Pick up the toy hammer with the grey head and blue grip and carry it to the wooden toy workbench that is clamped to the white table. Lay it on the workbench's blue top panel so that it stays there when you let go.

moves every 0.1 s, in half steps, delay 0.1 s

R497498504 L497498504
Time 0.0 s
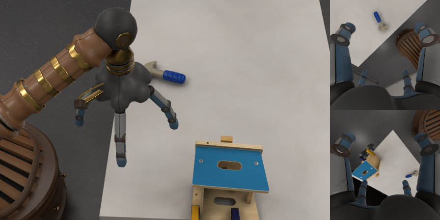C549 R470741457500600500506500600195t500390679i609500679m500609679r391500679e381713424 L470734599500600500494500400195t500610679i610500679m500390679r390500679e423687689

Ri503500499r497500499
Ri513500494r487500494
Ri523500489r477500489
Ri526500486r474500486
Ri522500486r478500486
Ri516500488r484500488
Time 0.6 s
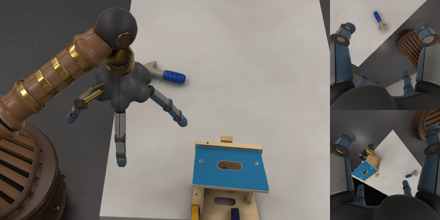C549 R470741457500600500506500600195t500390679i634500667m500609679r366500667e381713424 L470734599500600500494500400195t500610679i610500679m500390679r390500679e423687689

hold
hold
R497498504t500501500 L499500503
R499506516t500506500m500494500e504488503 L503500507e499494498
R501516535499500498500t500511500m500489500e503474501 L510498513e495484503
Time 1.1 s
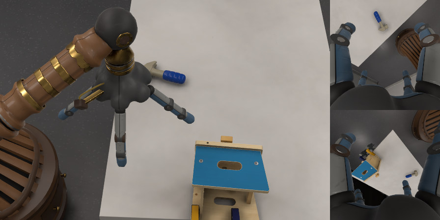C549 R470741457500600500506500600195t500391679i646500657m500609679r354500657e381713424 L471734599500600500494500400195t500610679i610500679m500390679r390500679e423687689

R504526556497502499500t500512500m500489500e505460502 L515498517e495482503
R506536573499504498500t500509500m500489500e510448506 L517498521e495486503
R506544583499504498500t500506500m500489500e515446513 L520498524e498494501
R505548589498502496500t500505500m500489500e527476520 L522498523
R505550590498502496500t500505500m500489500e540512528 L524500522
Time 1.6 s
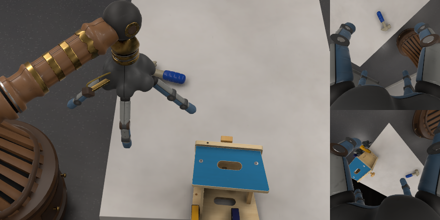C549 R472752475501600498508502600166t500406679i646500657m500591679r354500657e382701425 L476733604500600500494500400195t500610679i610500679m500390679r390500679e421682690

R507552590498504496500t500507500m500489500e547526533 L525500524
R508550591t500507500m500489500e545526534 L525498526
R505548590498504496500t500508500m500489500e547528538 L526498527
R505550590498504496500t500508500m500489500e549530543 L526498527
R507550590498504496500t500508500m500489500e551526547 L528498526
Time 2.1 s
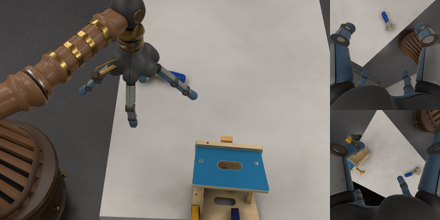C549 R475766500504600495512504599139t500417679i646500657m500575679r354500657e393706433 L484734610499600500494500400195t500610679i610500679m500390679r390500679e421683691

R505550590498504496500t500508500m500488500e552530553 L529500528
R505548590498504496500t500508500m500488500e551528556 L531498527
R507548590498504496500t500508500m500488500e551526560 L529498528
R506550588498502496500t500510500m500487500e546530560 L529498528
R506550588497502495500t500511500m500487500e546524564 L529496528
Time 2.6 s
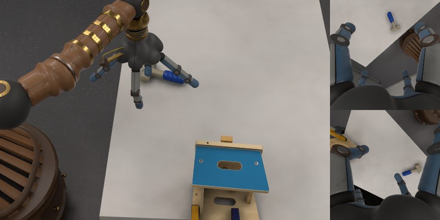C549 R477781525506600492516507598109t500429679i646500657m500558679r354500657e406712447 L493734618499600500494500400195t500610679i610500679m500390679r390500679e421684691

R506550588497504495500t500512500m500487500 L528498526
R506550588498504496500t500512500m500487500 L528500526
R506550588498504496500t500513500m500487500 L530498526
R506550588498504496500t500513499m500487499e538526579 L529498524
R506548588498504496500t500513499m500493499e534524581 L527498525
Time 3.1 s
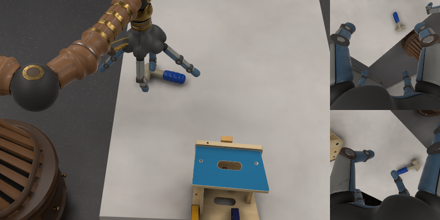C549 R480795549508599489520509598071t500448679i646500657m500539680r354500657e418720466 L502734625499600500494500400195t500610679i610500679m500390679r390500679e422684690

R506548588497504495500t500513500m500495500e531526585 L525498524
R506550588t500512500e525536585 L523498520
R506550588498502496500t500504500m500499500e518548589 L522496518
R506548586498504496500t500505497i498500501m500488495r502500501e514544591 L522498518
R505550584t500502500i499500500m500499500r501500500e513534591 L519498517
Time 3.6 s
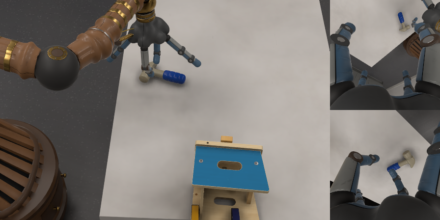C549 R482810574509599486524511596049t500464679i646500658m500532679r354500658e426728490 L510734632499600500494499400195t500610679i610500679m500390679r390500679e423684688

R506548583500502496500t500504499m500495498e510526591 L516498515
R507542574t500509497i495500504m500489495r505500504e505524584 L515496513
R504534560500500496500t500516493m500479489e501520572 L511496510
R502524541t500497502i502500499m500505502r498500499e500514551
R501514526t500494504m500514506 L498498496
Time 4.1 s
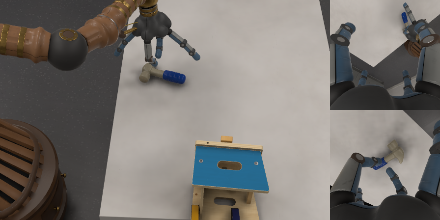C549 R484822595511598485526512596017t500478673i640500662m500514671r360500662e428735513 L514734636500600500494499400195t500610679i610500679m500390679r390500679e424684685

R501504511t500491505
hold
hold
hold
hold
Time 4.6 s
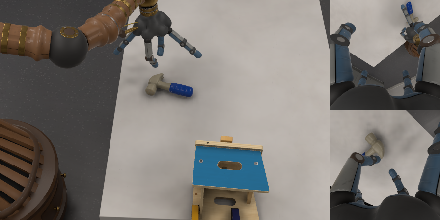C549 R485824597512598485526511596044t500468679i646500657m500531679r354500657e428736516 L515734636500600500494500400195t500610679i610500679m500390679r390500679e424685685

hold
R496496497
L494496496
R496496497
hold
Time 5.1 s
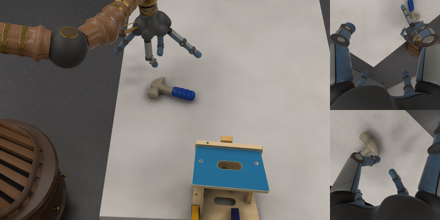C549 R485823597512598485526511596044t500468679i646500657m500532679r354500657e428736516 L514734636500600500494500400195t500610679i610500679m500390679r390500679e424685685

hold
hold
R504498485500502500500
R510498469501504502500
R515498448502508504500
R521500437502512504500
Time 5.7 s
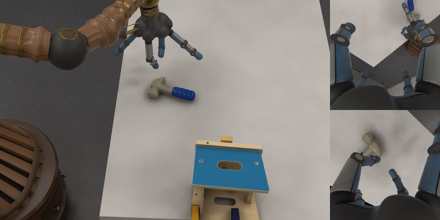C549 R486823594511598485527511596044t500468679i646500657m500532679r354500657e428736514 L514734636500600500494500400195t500610679i610500679m500390679r390500679e424684685

R520500435501512502500e499496470
R516500446501510502500e498498477
R512498461e498502486
R508498474
R502498486
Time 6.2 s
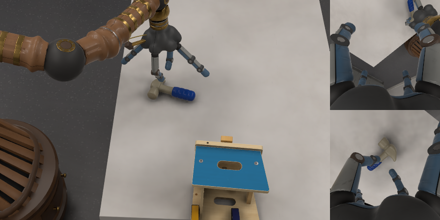C549 R491824579507599486535511593044t500468679i646500657m500532679r354500657e427736504 L514733636500600500494500400195t500610679i610500679m500390679r390500679e424684686

hold
hold
R497510499
R498524496
R500540496
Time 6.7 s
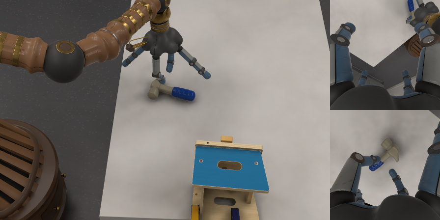C549 R492824578507599485535511593044t500468679i646500657m500532679r354500657e427737504 L514733636500600500494500400195t500610679i610500679m500390679r390500679e424684686

R499548494
R498548492
R501542493
R501528493e500510513
R497516495
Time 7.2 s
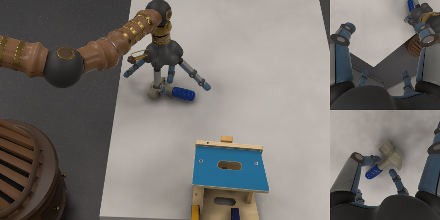C549 R492837576507599485535511593044t500468679i646500657m500532679r354500657e425744506 L514734636500600500494500400195t500610679i610500679m500390679r390500679e424684686

R498506496
hold
hold
hold
Rt500505500m500495500
hold
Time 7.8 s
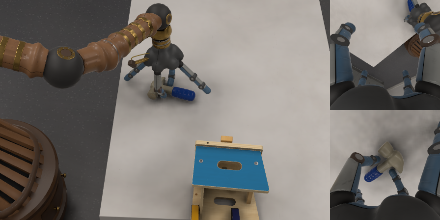C549 R492839576507599485535511593044t500468679i646500657m500532679r354500657e425744506 L514733636500600500494500400195t500610679i610500679m500390679r390500679e424684686

Rt500505500m500495500
Rt500505500m500495500
Rt500505500m500495500
Rt500505500m500495500
Rt500505500m500495500
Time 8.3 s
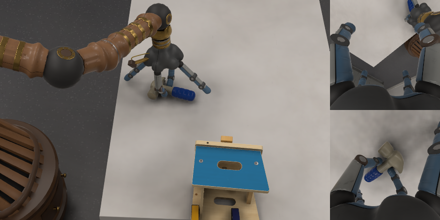C549 R492839576507599485535511593028t500477679i646500657m500524679r354500657e425744506 L514734636500600500494500400195t500610679i610500679m500390679r390500679e424684686

Rt500505500m500495500
Rt500500499m500497500
Rt500510494i498500502m500485491r502500502
Rt500520488i495500505m500471481r505500505
Rt500527482i492500507m500462471r508500507
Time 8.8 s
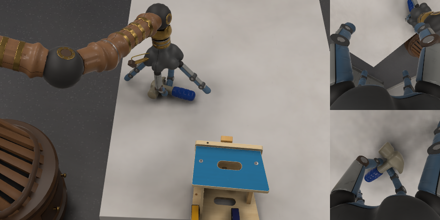C549 R492839576507599485535511593021t500480678i645500658m500520679r355500658e425744506 L514734636500600500494500400195t500610679i610500679m500390679r390500679e424684686

R497492499i491500507m500464474r509500507
R497482499t500526483i492500506r508500506
R499468498i492500506r508500506
R499454498i492500505r508500505
R497444499i492500505r508500505
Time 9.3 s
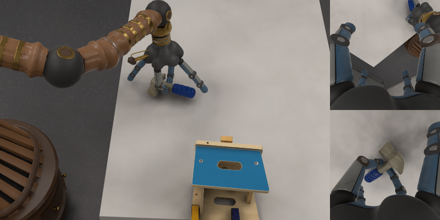C549 R493835576508599485535511593019t500481678i633500668m500519678r367500668e425742505 L514734636500600500494500400195t500610679i610500679m500390679r390500679e424684686

R496442497
R497450499i493500504r507500504
R497464499i493500504r507500504e507478506
R497480499e503488507
R499490498e502498510
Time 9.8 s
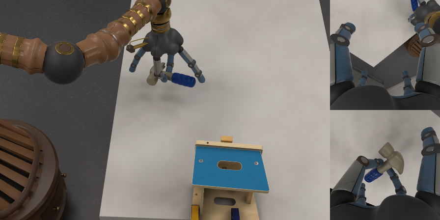C549 R492823576508599485535511593019t500481678i622500674m500519678r378500674e427736502 L514734636500600500494500400195t500610679i610500679m500390679r390500679e424684686

Ri497500501r503500501
hold
hold
R499482489i497500501r503500501
R504466476
R510450460
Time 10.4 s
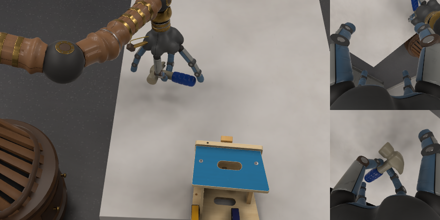C549 R493821575508599485535511593019t500481678i618500676m500519678r382500676e427735501 L514734636500600500494500400195t500610679i610500679m500390679r390500679e424684686

R513438447
R517432434e499464461
R519434424e497462457
R522438421e495466458 L496498497
R523444418500496500500e489474454
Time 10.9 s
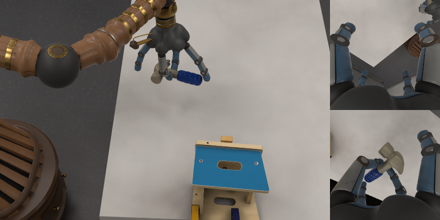C549 R497805560508599486535511593019t500481678i616500677m500519678r384500677e426726489 L514733636500600500494500400195t500610679i610500679m500390679r390500679e424684686

R524446415500494500500e487476455
R524450411502494499500e487476455
R525454408502494499500e486476456
R525456408502494499500
R525462408502494499500
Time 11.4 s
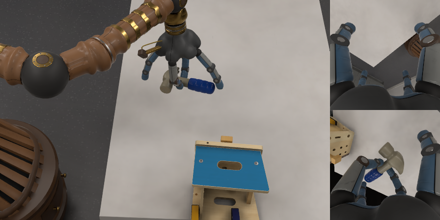C549 R505791536509599487530510595019t500481678i616500677m500519678r384500677e422718474 L514734636500600500494500400195t500610679i610500679m500390679r390500679e424684686

R525464408502492499500
R525466408502492499500e483486468
R526468406501492497500e487482473
R525472404501492497500e485484474
R526474406502492499500e490490483
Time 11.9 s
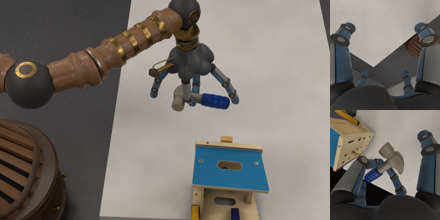C549 R513781511511599490523507597019t500481678i616500677m500519678r384500677e416714462 L514733636500600500494500400195t500610679i610500679m500390679r390500679e424684686

R528476405503494496500e493492486
R526482406503494496500e495494489
R527484403501494497500
R527486403501494497500
R524496407501494497500
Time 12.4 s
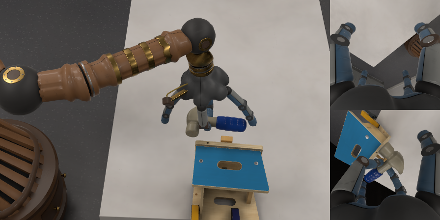C549 R521776484512599494516504599019t500481678i616500677m500519678r384500677e413711456 L514733636500600500494500400195t500610679i610500679m500390679r390500679e424685685

R524502411499496498500
R521512423499498498500e517500525
R515522439
R510528460
R505534478
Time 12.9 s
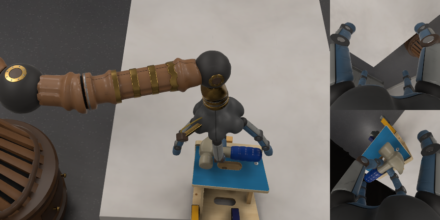C549 R528779461513599496512503599019t500481678i616500677m500519678r384500677e414711458 L514733636500600500494500400195t500610679i610500679m500390679r390500679e424685686

R500528491
R497518499
R496506502
hold
hold
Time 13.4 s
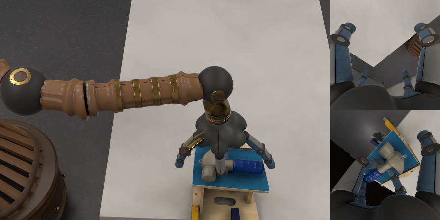C549 R530785458513599495513503599019t500481678i616500677m500519678r384500677e415715459 L514733636500600500494500400195t500610679i610500679m500390679r390500679e424685686

hold
hold
R495498504
hold
R495498503
hold
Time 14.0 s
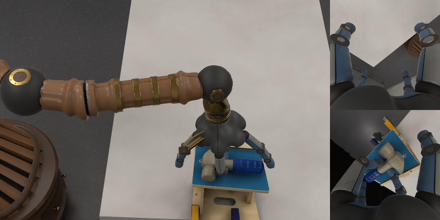C549 R529785458513599495513504599019t500481678i616500677m500519678r384500677e414715459 L514733636500600500494500400195t500610679i610500679m500390679r390500679e424685686

hold
Rt500520488m500472482
Rt500507497m500490495
Rt500499500m500501500
Rt500499500m500501500
R496500502t500498499m500501499
Rt500498499m500501499
Rt500494500i505500497m500506500r495500497
Rt500490500i516500491m500511500r484500491
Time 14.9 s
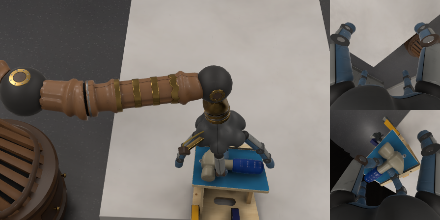C549 R529785458513599495513504599025t500477678i616500677m500522678r384500677e414715459 L514733636500600500494500400195t500610679i610500679m500390679r390500679e424685686

Rt500492501i521500488m500509501r480500488
Ri520500488m500505501r480500488
R496494502i513500491r488500492
R495484503i509500493r490500492
R493470503i506500495
